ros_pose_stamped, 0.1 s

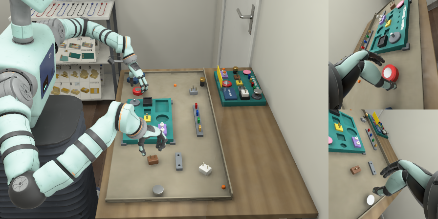R 482 -284 945, 0 0 -100, 86 52 0, 40, tips 12 13 104, 18 65 105, 4 65 105. L 410 244 840, 0 0 -100, -70 71 0, 63, tips 13 -1 105, 18 -77 105, 3 -77 105. Base. Camera 513 -1069 1670, 1 81 -59, 100 -2 -1
right_pose: {position: {x: 0.4817, y: -0.2842, z: 0.9450}, orientation: {x: -0.492, y: -0.871, z: 0.000, w: 0.001}}
right_gripper: {position: 0.0395}
right_thumb: {thumb_x: 0.0125, thumb_y: 0.0130, thumb_z: 0.1044}
right_index: {index_x: 0.0181, index_y: 0.0649, index_z: 0.1051}
right_middle: {middle_x: 0.0039, middle_y: 0.0654, middle_z: 0.1055}
left_pose: {position: {x: 0.4104, y: 0.2444, z: 0.8395}, orientation: {x: 0.380, y: -0.925, z: -0.002, w: 0.001}}
left_gripper: {position: 0.0635}
left_thumb: {thumb_x: 0.0128, thumb_y: -0.0010, thumb_z: 0.1046}
left_index: {index_x: 0.0182, index_y: -0.0770, index_z: 0.1050}
left_middle: {middle_x: 0.0033, middle_y: -0.0771, middle_z: 0.1052}
base: {forward: 0.0000, left: 0.0000, turn_left: 0.000}

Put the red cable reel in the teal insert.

right_pose: {position: {x: 0.4819, y: -0.2841, z: 0.9450}, orientation: {x: -0.492, y: -0.871, z: 0.000, w: 0.001}}
right_gripper: {position: 0.0392}
right_thumb: {thumb_x: 0.0126, thumb_y: 0.0130, thumb_z: 0.1044}
right_index: {index_x: 0.0181, index_y: 0.0645, index_z: 0.1051}
right_middle: {middle_x: 0.0039, middle_y: 0.0654, middle_z: 0.1054}
left_pose: {position: {x: 0.4114, y: 0.2454, z: 0.8300}, orientation: {x: 0.380, y: -0.925, z: -0.002, w: 0.000}}
left_gripper: {position: 0.0632}
left_thumb: {thumb_x: 0.0129, thumb_y: -0.0009, thumb_z: 0.1046}
left_index: {index_x: 0.0182, index_y: -0.0770, index_z: 0.1049}
left_middle: {middle_x: 0.0034, middle_y: -0.0767, middle_z: 0.1049}
base: {forward: -0.0001, left: 0.0002, turn_left: 0.000}
